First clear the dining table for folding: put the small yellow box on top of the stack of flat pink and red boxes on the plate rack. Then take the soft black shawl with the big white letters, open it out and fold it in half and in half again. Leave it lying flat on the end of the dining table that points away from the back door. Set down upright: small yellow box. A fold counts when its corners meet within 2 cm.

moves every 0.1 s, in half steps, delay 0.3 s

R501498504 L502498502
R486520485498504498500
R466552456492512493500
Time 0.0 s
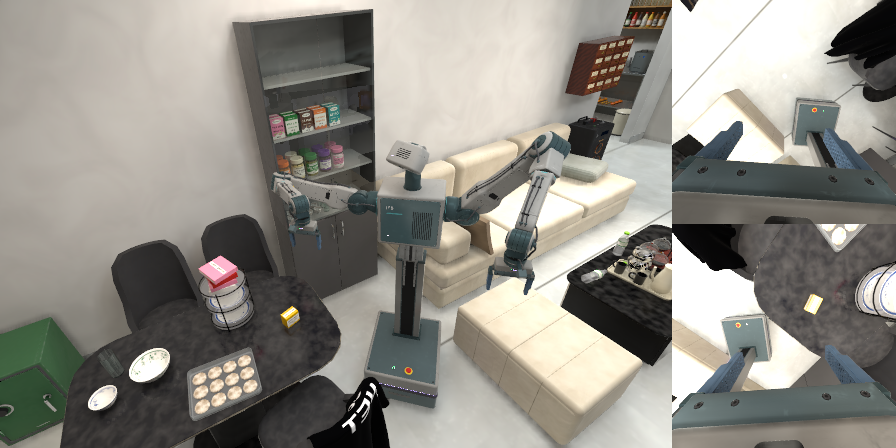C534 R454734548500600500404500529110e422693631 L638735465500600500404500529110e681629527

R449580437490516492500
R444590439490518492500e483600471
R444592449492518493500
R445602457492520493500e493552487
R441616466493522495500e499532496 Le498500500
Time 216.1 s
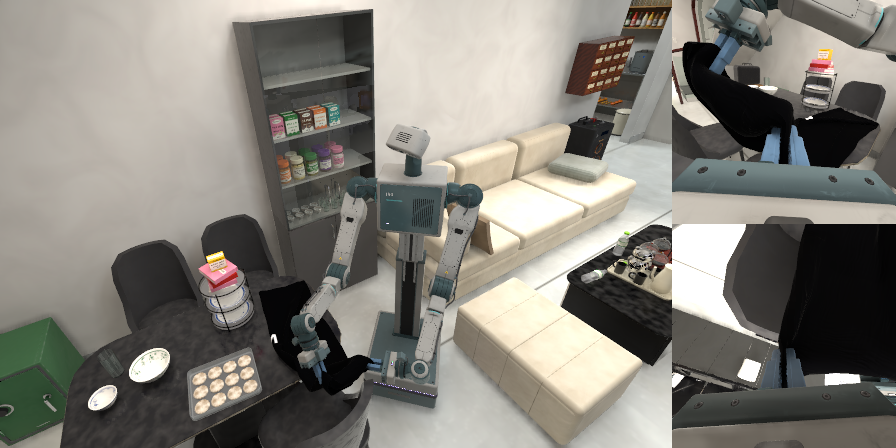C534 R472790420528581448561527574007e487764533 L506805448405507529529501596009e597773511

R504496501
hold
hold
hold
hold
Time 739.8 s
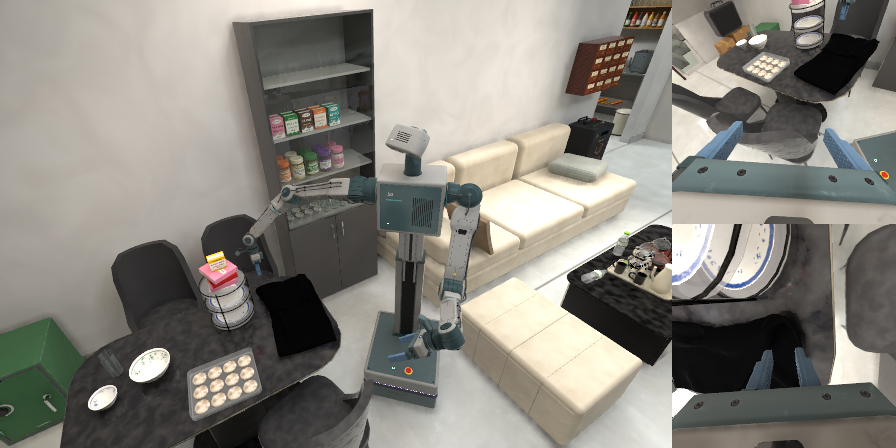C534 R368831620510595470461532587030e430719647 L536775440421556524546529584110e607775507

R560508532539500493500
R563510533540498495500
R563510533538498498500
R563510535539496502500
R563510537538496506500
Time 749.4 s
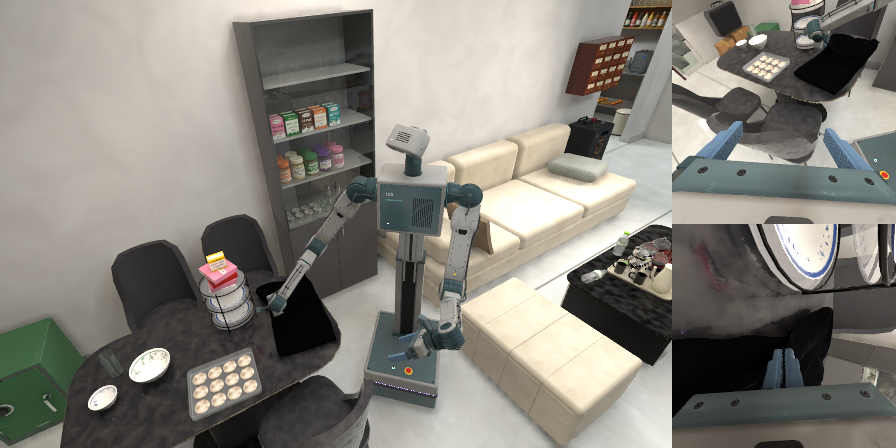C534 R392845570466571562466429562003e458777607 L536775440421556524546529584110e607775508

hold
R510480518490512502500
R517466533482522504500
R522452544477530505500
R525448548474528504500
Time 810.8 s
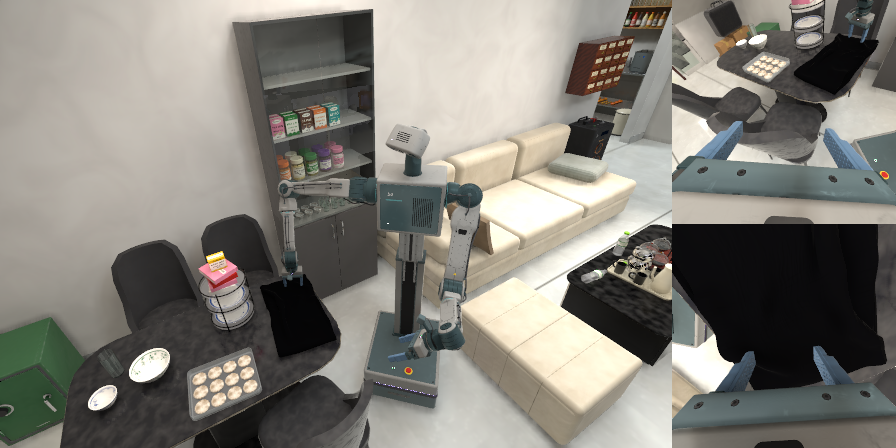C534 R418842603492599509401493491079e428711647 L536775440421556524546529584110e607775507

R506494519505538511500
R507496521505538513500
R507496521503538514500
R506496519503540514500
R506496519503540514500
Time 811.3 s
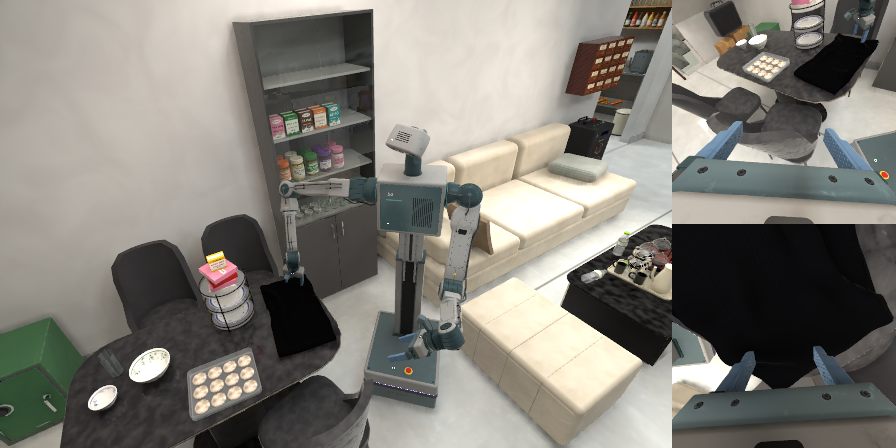C534 R419841607487598517404484524079e429712649 L536775440421556524546529584110e607775507

R506496519503540514500
R504498520503538514500
R504498520503538514500
R504498520503538514500
R504498520501538516500
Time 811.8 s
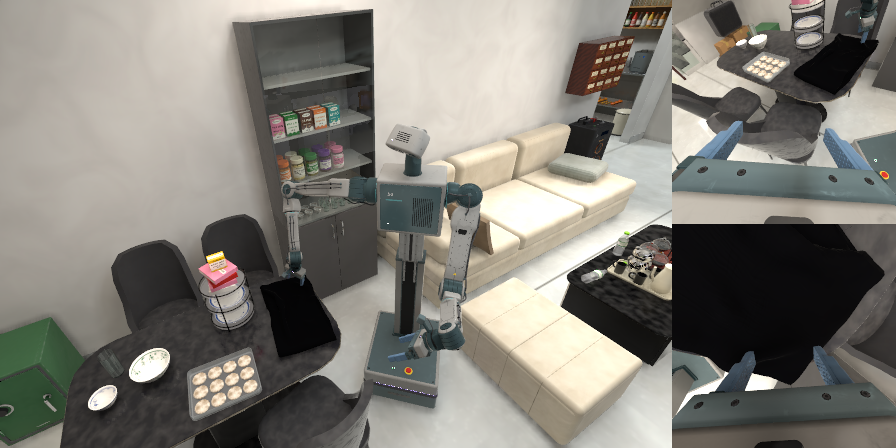C534 R420841611484596523416475548079e432715652 L536775440421556524546529584110e607775507

R502498520501538516500
R503500522501538516500
R502500520501538516500
R503500522501538516500
R504500520501538516500
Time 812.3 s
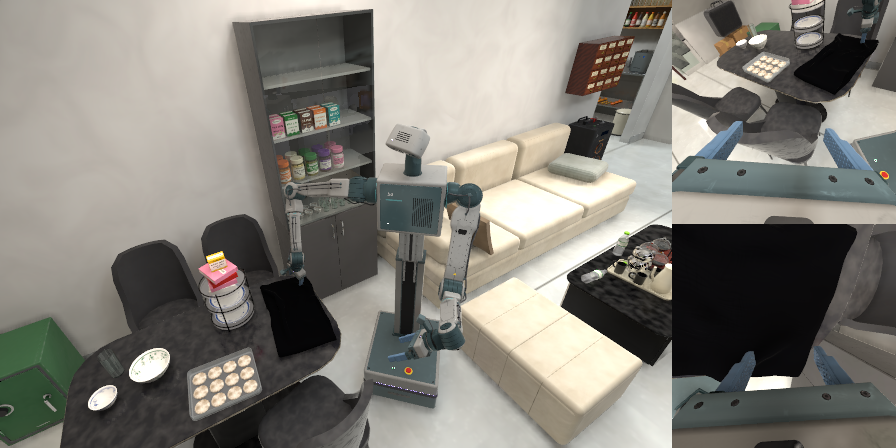C534 R420842616481593530439465571079e434719655 L536775440421556524546529584110e607775507

R502500520500538516500
R504502520501536516500
R503500516501526512500
hold
hold
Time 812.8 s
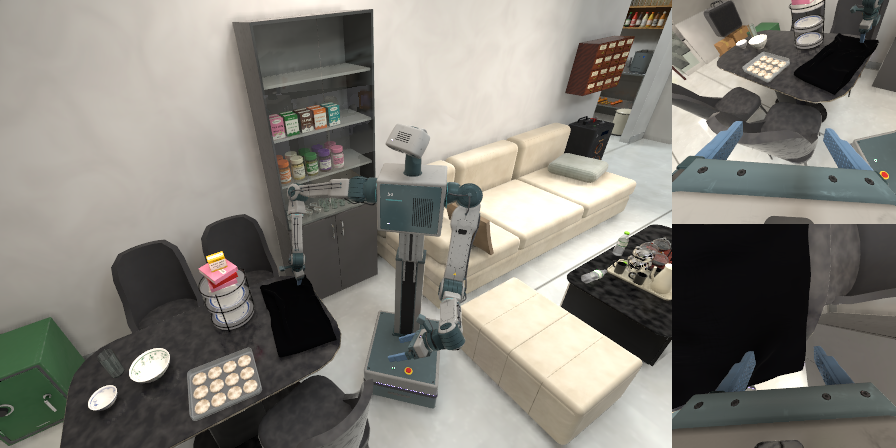C534 R420842620480591537467458585079e437723657 L536775440421556524546529584110e607775507

hold
R493496522503496495500
R483496545506492490500
R475496563510492488500
R471498566510492488500
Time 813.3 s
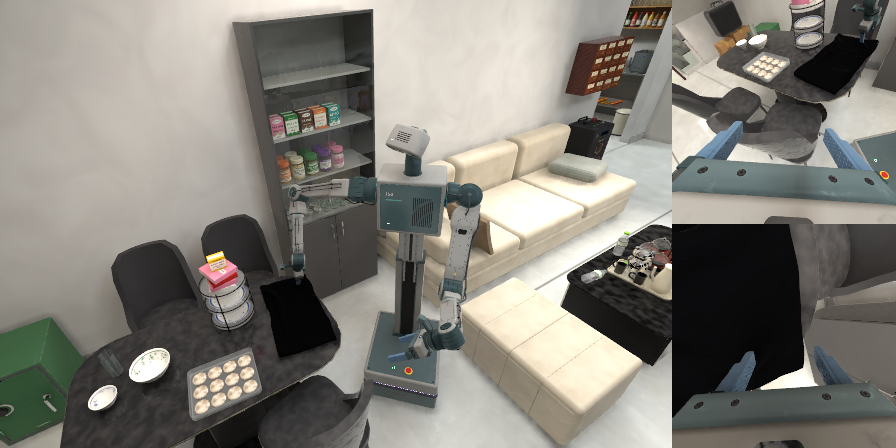C534 R420843621479590539476457587079e439724658 L536775440421556524546529584110e607775507

R471500566510492488500
R471500566510492488500
R471502566510492488500
R473502563508494488500
R483502545
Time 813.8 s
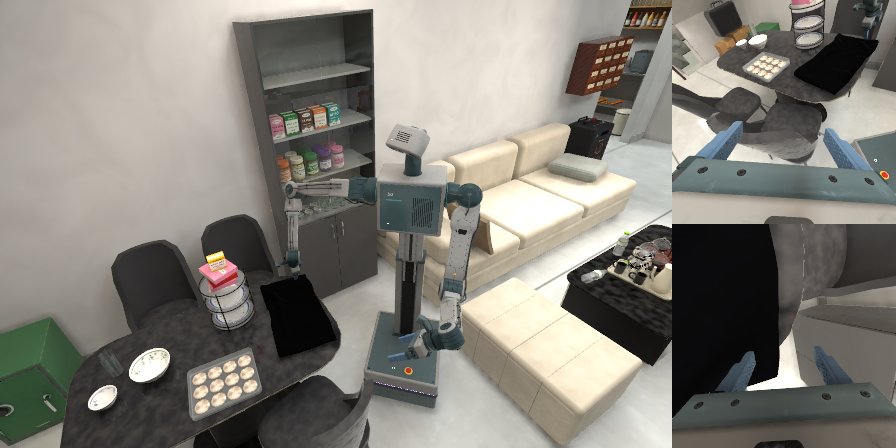C534 R414843634485589544466454582079e435717656 L536775440421556524546529584110e607775507

hold
R499496506
hold
hold
R501496477496500499525
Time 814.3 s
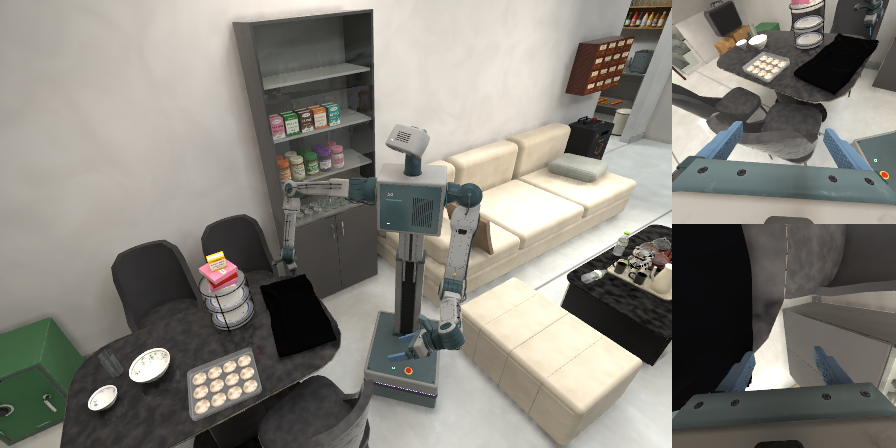C534 R410844644489588547460453579079e434715656 L536775440421556524546529584110e607775507

R500494455489498496500
R500492436482498494500
R501490432480498494500
R501492432480498492500
R501494430478498493500
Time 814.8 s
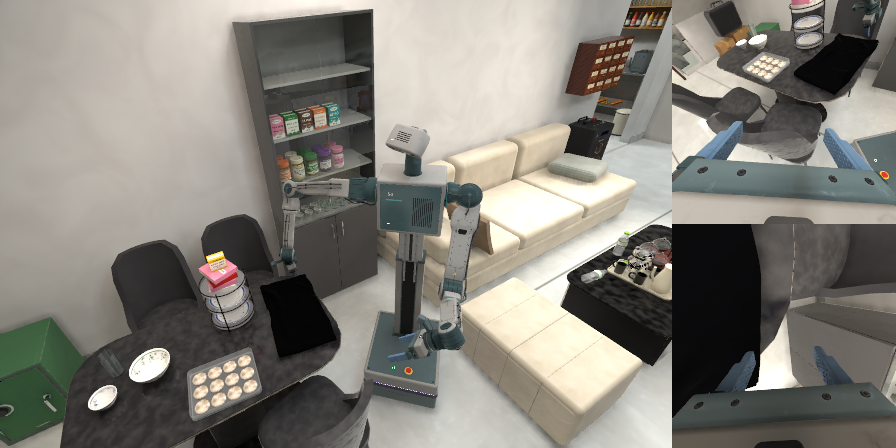C534 R410844639490589544460456580079e433715655 L536775440421556524546529584110e607775507

R497496431476498493500
R495498431472498494500
R489500433472498494500
R485504434471498496500
R483508434473498498500
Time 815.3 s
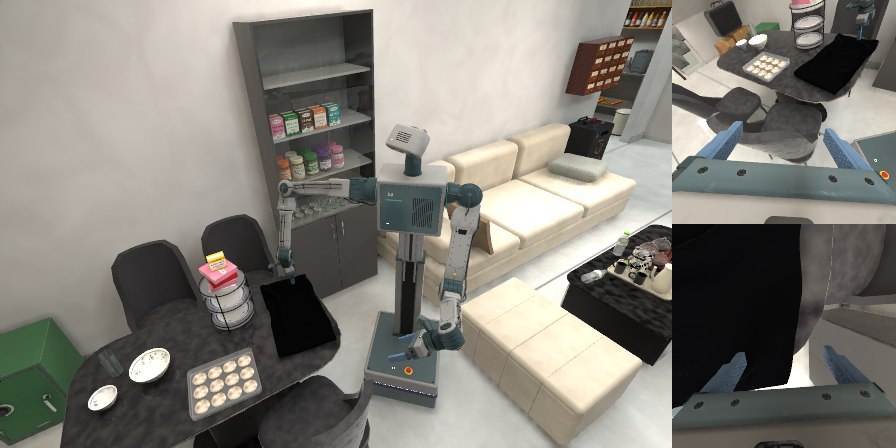C534 R409843624495596528456472586104e429710648 L536775440421556524546529584110e607775507

R482512436473498498500
R485518440479496496500
R492524444481496496500
R496532456487498497500
R497536470491500498500
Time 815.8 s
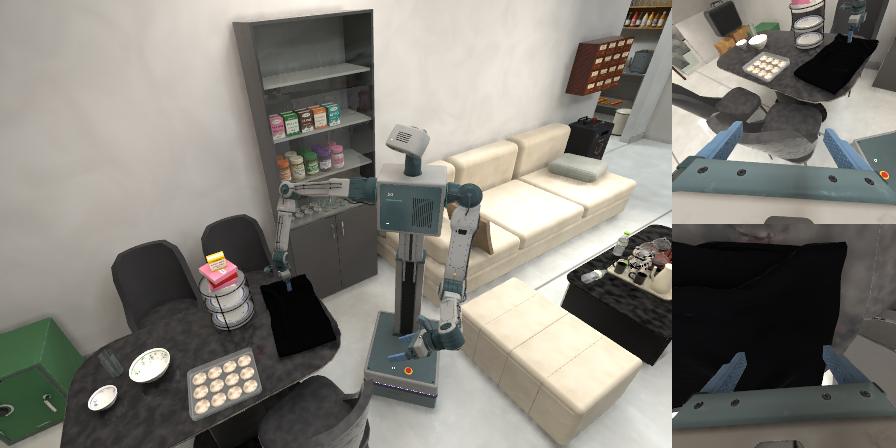C534 R406845609498600508454492589104e429713649 L536775440421556524546529584110e607775507

R499536484496500499500
R501534494
R502530500
R502524502
R502514502
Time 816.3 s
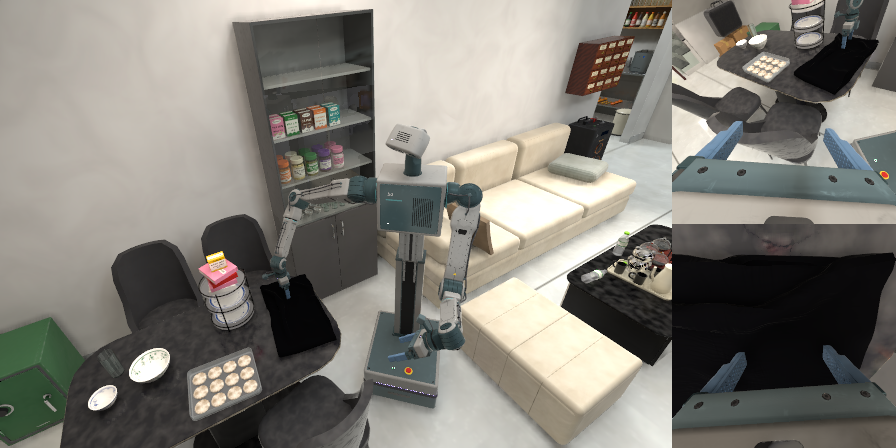C534 R404853601500600501453500588104e438731653 L536775440421556524546529584110e607775507

hold
hold
hold
R500500500
R498500498500498500500
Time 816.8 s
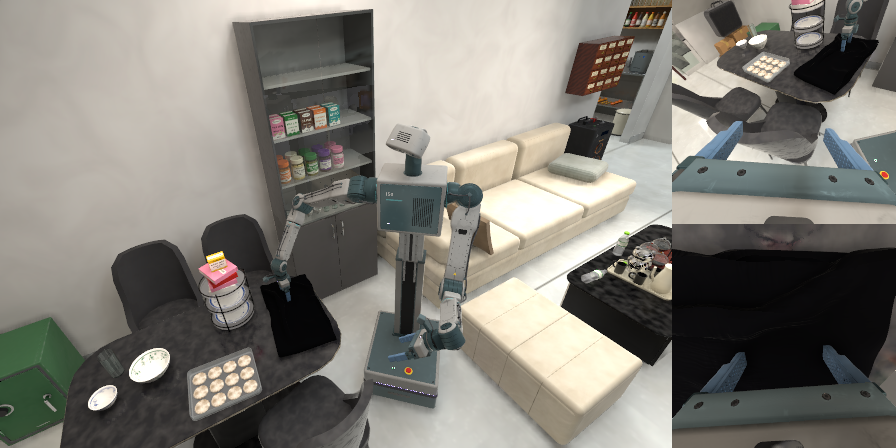C534 R404857601500600500453500588104e442738654 L536775440421556524546529584110e607775507

R495500497
R494500493498496500500
R492500492
R490500490500496500500
R488500490500496500500
R488500490500496500500
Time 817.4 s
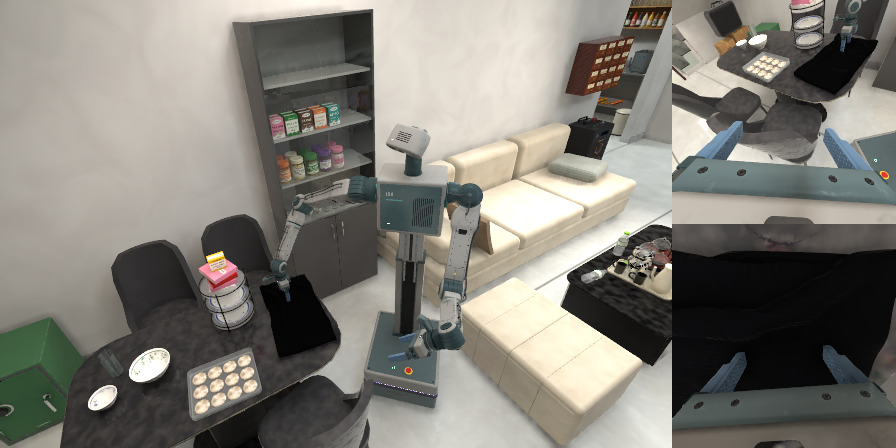C534 R404857601500600501452500588104e442739653 L536775440421556524546529584110e607775507

R490500490500496502500
R490500490500496502500
R490500492
R493500495498498500500
hold
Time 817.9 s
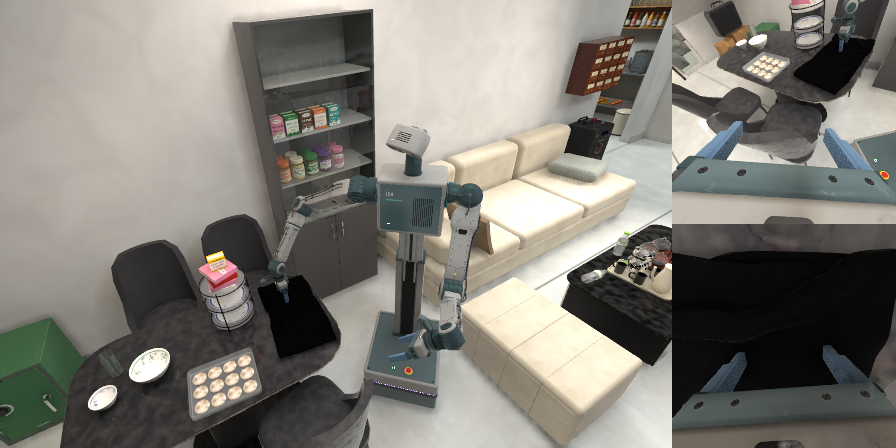C534 R401857598500600500449500586104e442741651 L536775440421556524546529584110e607775507

hold
hold
R500490500
R500480500
R500466500
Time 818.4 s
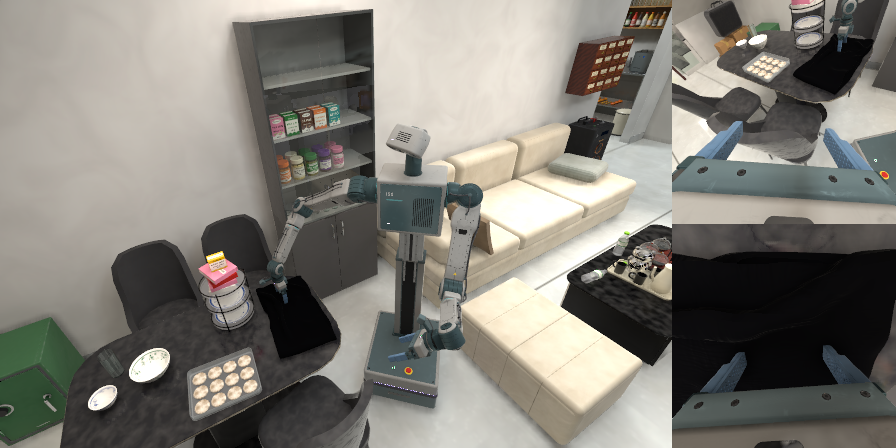C534 R400857597500600500448500585104e442742650 L536775440421556524546529584110e607775507

R500456502
R508444508504500501500
R518440517509502502500
R531444528513504505500
R541456538516506507500
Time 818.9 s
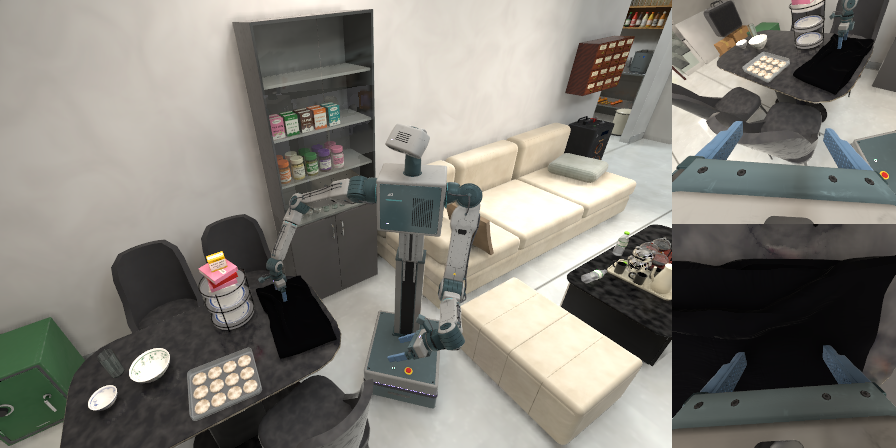C534 R399852597500600500448500585104e439736651 L536775440421556524546529584110e607775507

R547472547519506510500
R548484553519506512475
R547492557520506516500
R544494562518504518500
R544496562519504520500
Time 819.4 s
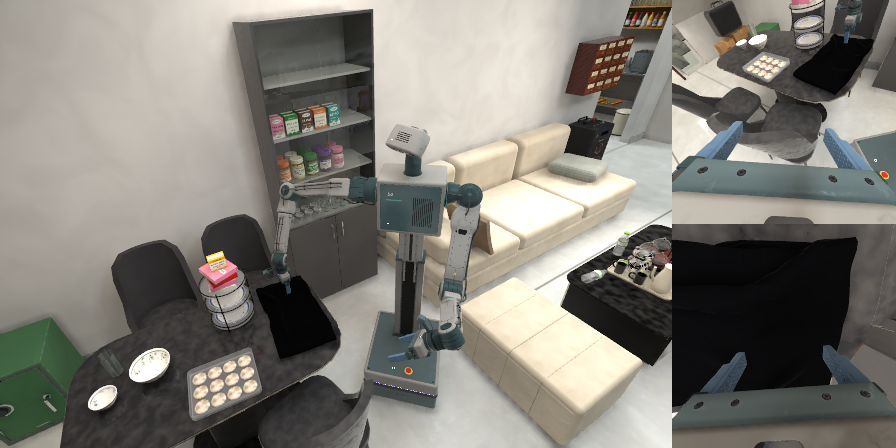C534 R405843603495599509450490586104e429715648 L536775440421556524546529584110e607775507

R544496562518502525500
R543496558517502529500
R541496556514500534500
R538496551509500539500
R535498548505498542500
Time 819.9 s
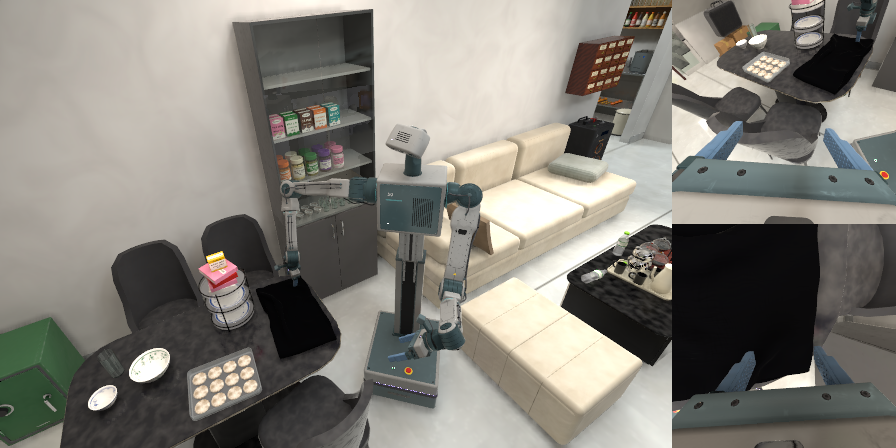C534 R415842616482596524456471585079e431713651 L536775440421556524546529584110e607775508

R532500544499498543500
R534502544497496542500
R539502545494494540500
R542502542494492538500
R531500530494494528500
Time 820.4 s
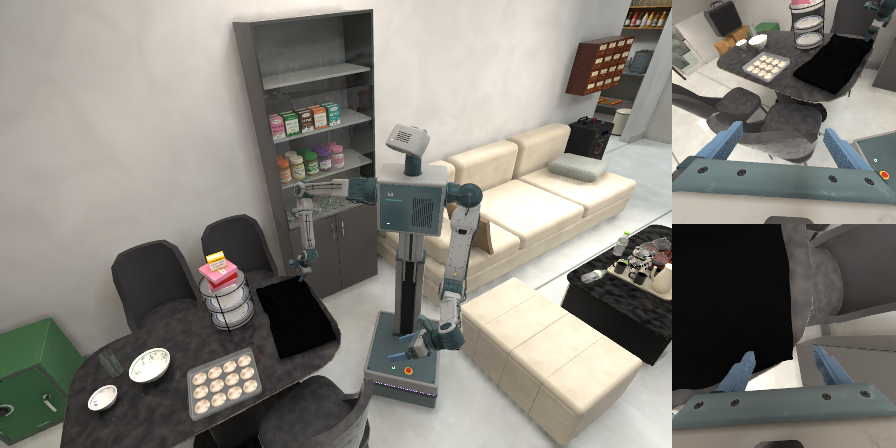C534 R423842628454584529468454583079e446724667 L536775440421556524546529584110e607775507

R518498515
hold
hold
hold
hold
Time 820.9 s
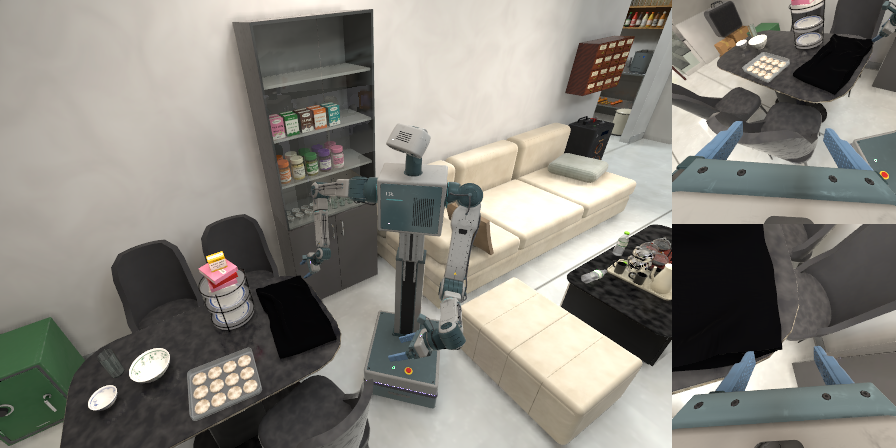C534 R429843634436573524475451584079e466734680 L536775440421556524546529584110e607774507

hold
R488498492503502487481
R472500484507504474500
R459498472509506465500
R459498470508508461500
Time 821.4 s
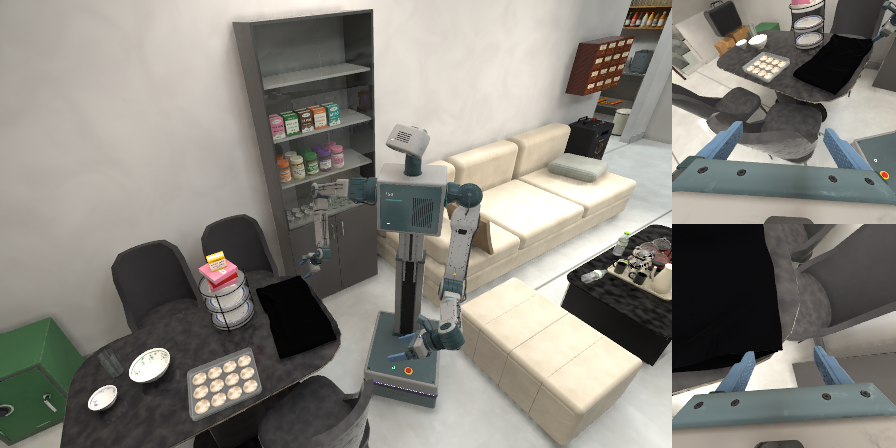C534 R429843634436573524475451584079e466734680 L536775440421556524546529584110e607774507

R463496469506508462500
R466494475504506460500
R466496477500506461500
R462498476496504462500
R455500473492504463500
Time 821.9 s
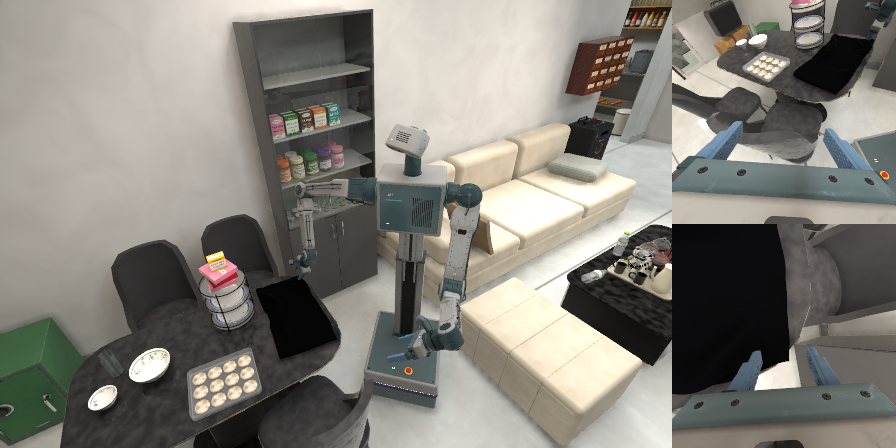C534 R421844628458586531466454582060e447725668 L535775440421556524546529584110e607774507

R449500472486504466500
R443498476483506471500
R442498480482506473500
R442496486480504476500
R441496492479504478500
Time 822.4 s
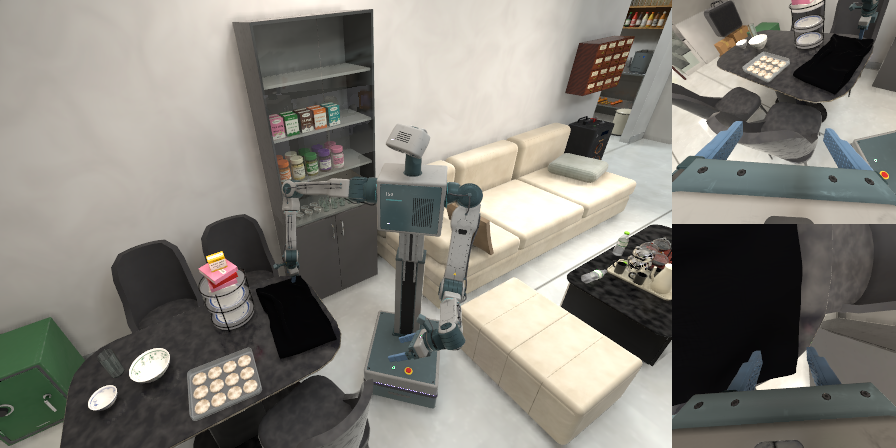C534 R411844623485595527458469585060e432714653 L536775440421556524546529584110e607775507

R439496501478504482500
R438496506479504486500
R438494507479502488500
R439494509482502492500
R439490509482502494500
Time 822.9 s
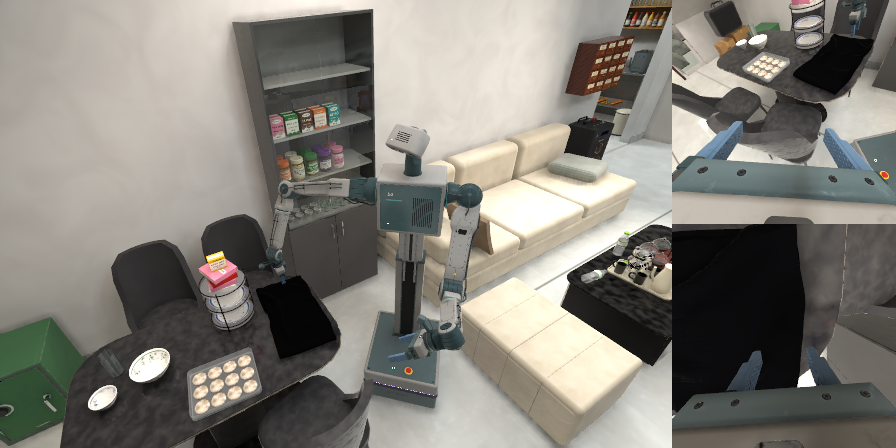C534 R397844620502599513457489590060e429712648 L536775440421556524546529584110e607775507

R439490509481502496500
R439488511479502496500
R439488513477502499500
R437488514473502500500
R441488513471502500500
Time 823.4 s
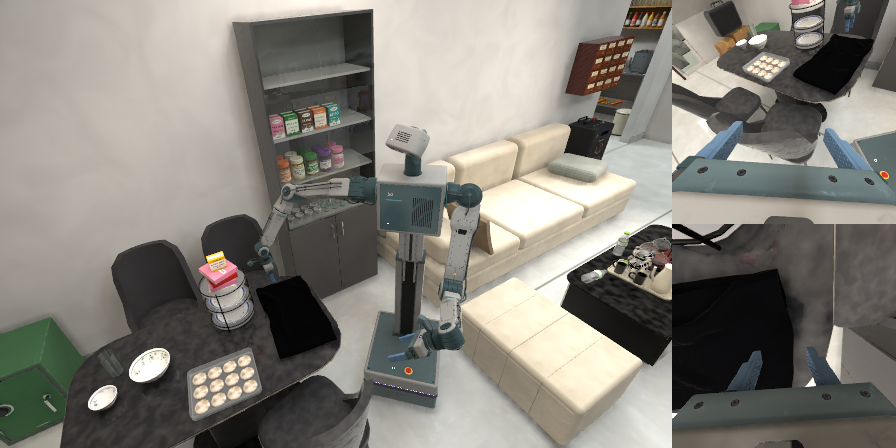C534 R383843622509600499458505591060e431718649 L536775440421556524546529584110e607775507

R461490509478502501500
hold
hold
hold
R504496501500500500500
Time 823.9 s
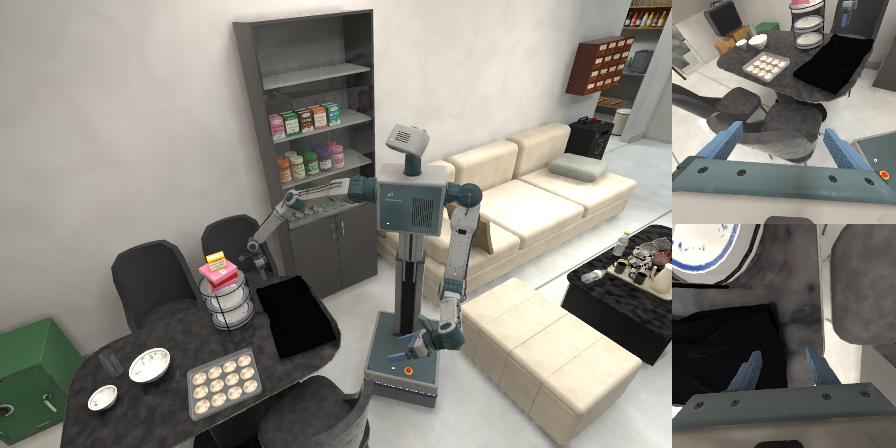C534 R371841624510598480460522589060e434729648 L536775440421556524546529584110e607775507

hold
hold
R500496502498486502519
R498496500497472507500
R496496499496462509500
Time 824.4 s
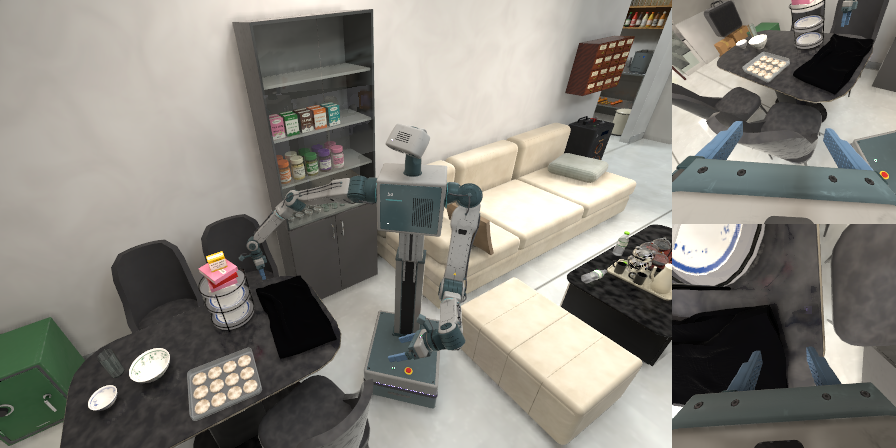C534 R371841624509597480460522589060e434729648 L536775440421556524546529584110e607775507

R496498499494460510500
R496498499494460510500
R496498499494460510500
R493496497496458509500
R494496499496458509500
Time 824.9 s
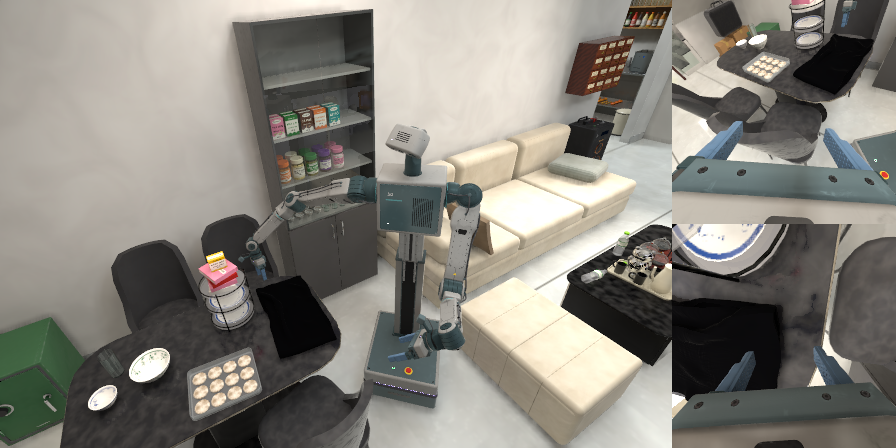C534 R369841624509597479441522577079e434730647 L536775440421556524546529584110e607775507

R494496499496458509500
R496498499494460510500
R496498499494460510500
R496498499494460510500
R494496499496460509500
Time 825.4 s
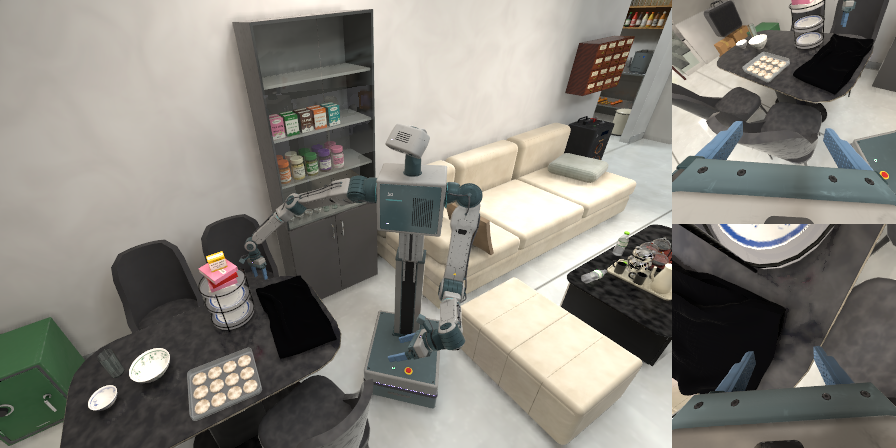C534 R368842623510597479418520554079e434733645 L536775440421556524546529584110e607775507

R494496499494460510500
R494496499494460510500
R496498499494460510500
R496496499494460510500
R496496499494460510500
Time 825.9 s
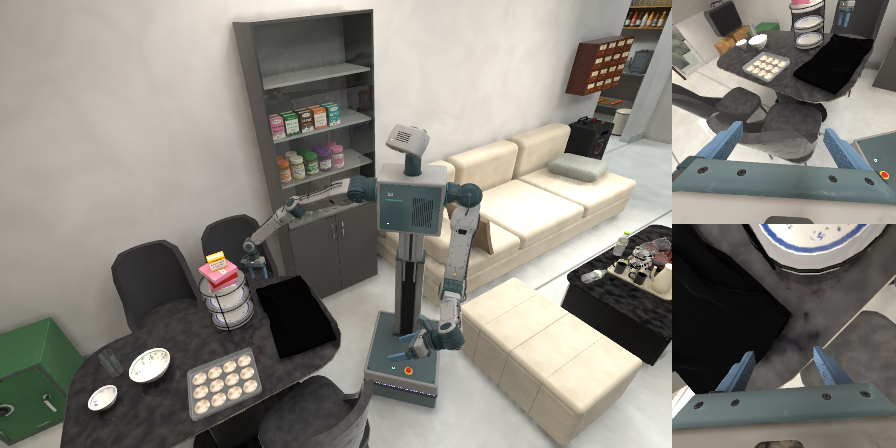C534 R366842623510597477405516526079e435736643 L536775440421556524546529584110e607775507

R496496499494460510500
R498498498494460511500
R497498497494460511500
R500498498494462510500
R502498498495472505500
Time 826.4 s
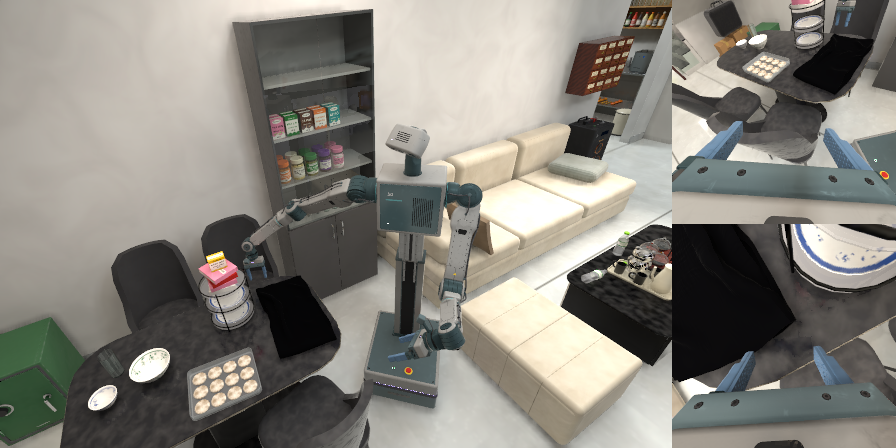C534 R364842622510596476401510498079e434739640 L536775440421556524546529584110e607775507

hold
hold
hold
hold
hold
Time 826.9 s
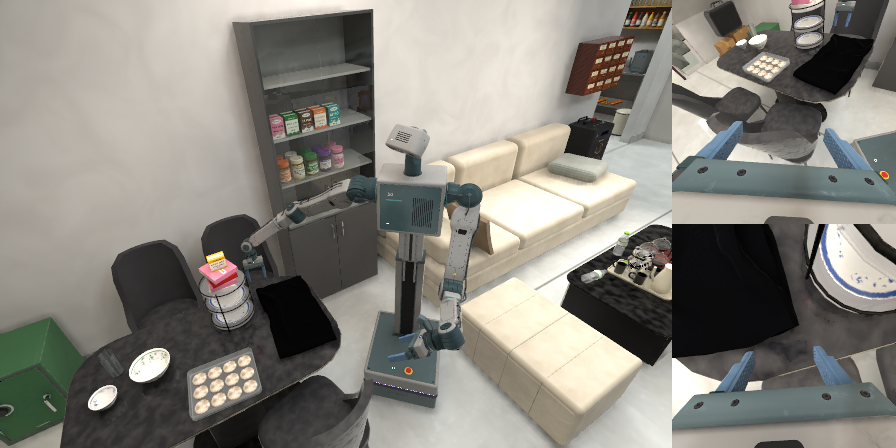C534 R363843622511596475404504473079e434741637 L536775440421556524546529584110e607775507

hold
R504494501
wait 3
R500476508504502507531
R499458515505502511500
R505442523505504511500
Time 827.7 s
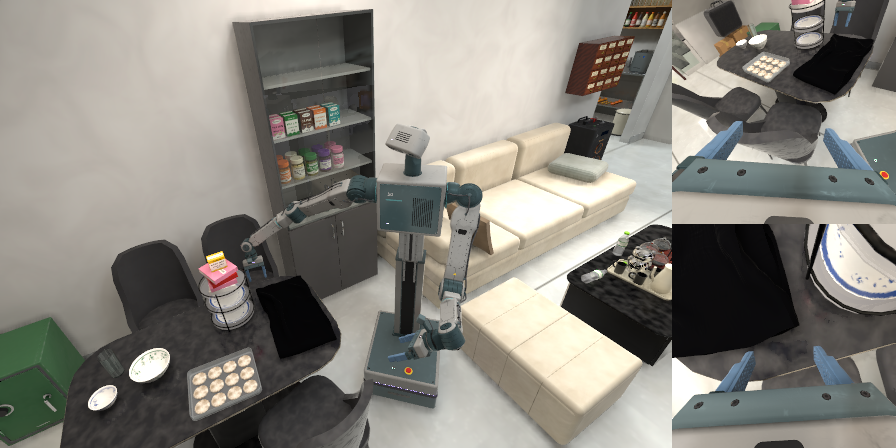C534 R364843622511596475404504473079e434741637 L536775440421556524546529584110e607775507

R527442529498508498500
R545442535488514484500
R545438535480516474500
R534432533475516471500
R521422530473512471500
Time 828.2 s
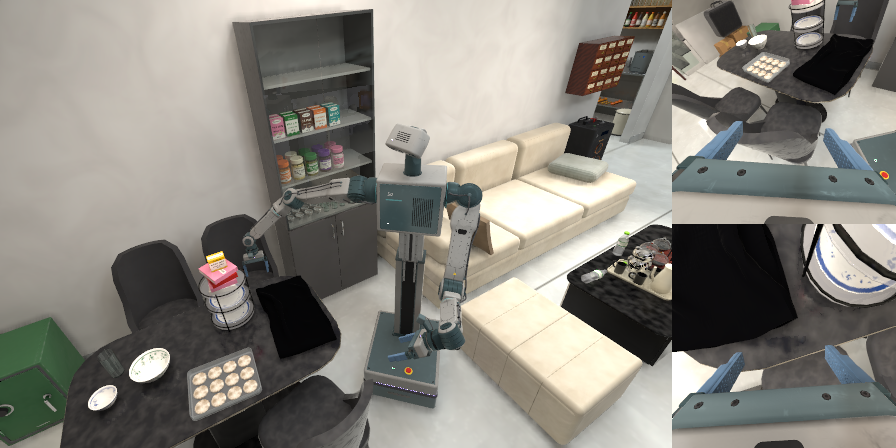C534 R365834626507597476403501477110e432725647 L536775440421556524546529584110e607775507

R519414529472508473500
R521406528471506472500
R524408525476502473500
R520434518483500479500
hold
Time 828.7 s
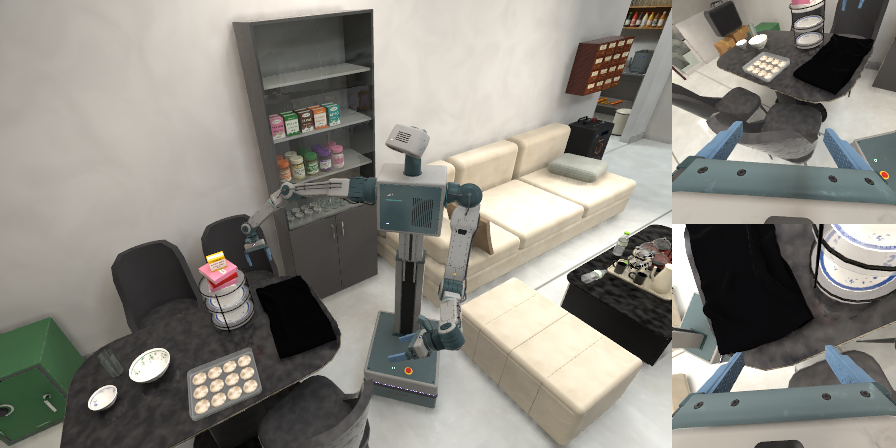C534 R370819633523588458403518485110e430716649 L536775440421556524546529584110e607775507

hold
hold
hold
hold
hold
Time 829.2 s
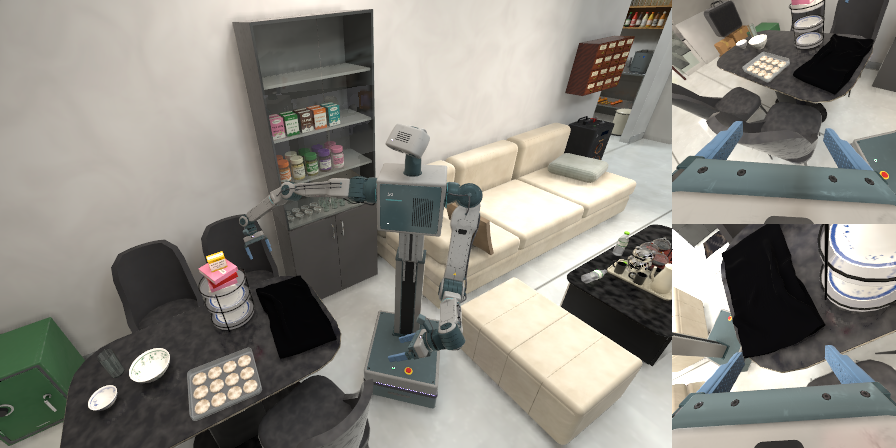C534 R373809635532580450405527483110e430715649 L536775440421556524546529584110e607775507

hold
hold
R504496501
hold
hold
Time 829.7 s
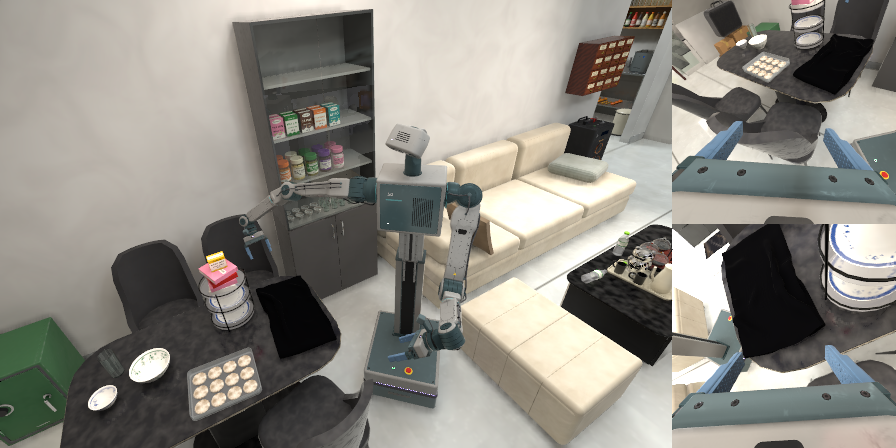C534 R373809635532580450405527483110e430715649 L536775440421556524546529584110e607775507

hold
hold
hold
hold
hold
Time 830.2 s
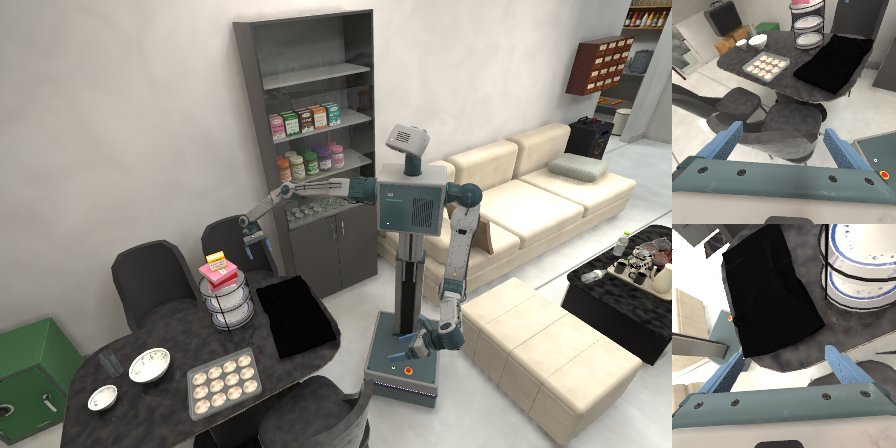C534 R373809635532580450405527483110e430715649 L536775440421556524546529584110e607775507

done
